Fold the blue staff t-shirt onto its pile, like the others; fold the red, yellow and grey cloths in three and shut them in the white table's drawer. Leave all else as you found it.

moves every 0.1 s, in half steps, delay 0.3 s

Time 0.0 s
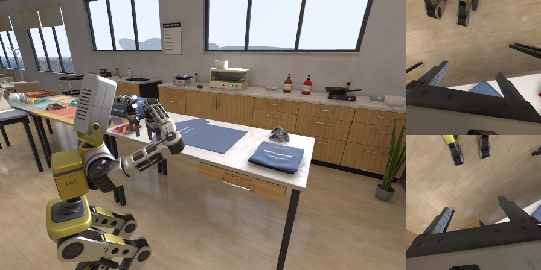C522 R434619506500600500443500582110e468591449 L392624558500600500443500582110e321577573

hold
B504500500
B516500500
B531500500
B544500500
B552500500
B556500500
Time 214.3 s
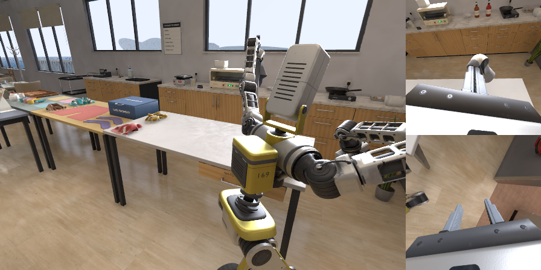C522 R659617430546588510586453520050e651551357 L596515628538547580578530445002e566551548

hold
hold
hold
hold
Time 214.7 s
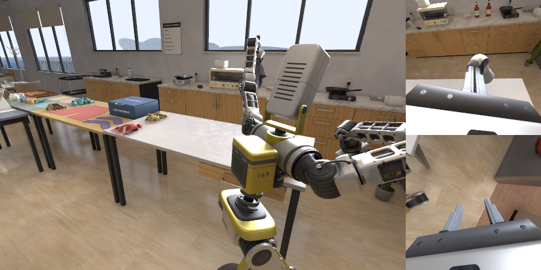C522 R659617430546588510586453520050e651551357 L596515628538547580578530445002e566551548

hold
R504502501501500498500 L519500490500502500500
R508504503501500496503 L540502476498506499500
R512506502501500496500 L559504464497510497500
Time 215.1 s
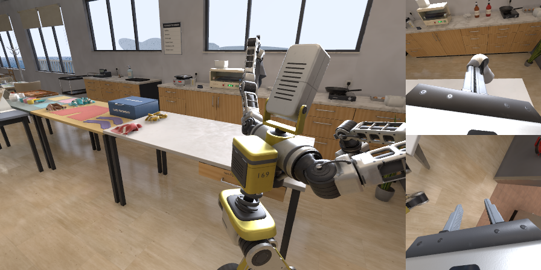C522 R659617430546588510586453520050e651551357 L596515628538547580578530445002e566551548

R512508502502498494493 L569504454498512495500
R513508505503498492500 L570504451497512497500
R513508505503500492494 L571504449497514497500
R514508503500500494500 L569504448498514495500
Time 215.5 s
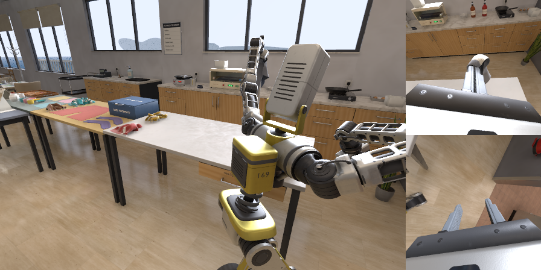C522 R660618431548587511585451520053e651552357 L604515623542547578576528442002e568553549

R514510503500500494500 L565506449496512494500
R513510505503500492500 L563504448495514496500
R513510505503498492497 L561504447497514497500
R514510503503498492507 L557504446498514495500
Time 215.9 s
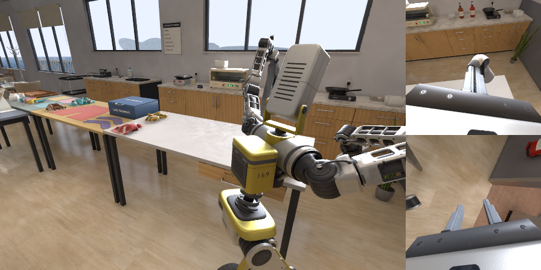C522 R663620432552584512582446520045e652553358 L619516611550547572571525434002e572556551

R514512503503500492500 L555504447496514494500
R513512505503500492500 L552502448495514496500
R513512505500500494500 L550502448497512497500
R514510503500500494500 L548504449497512497500e510500497
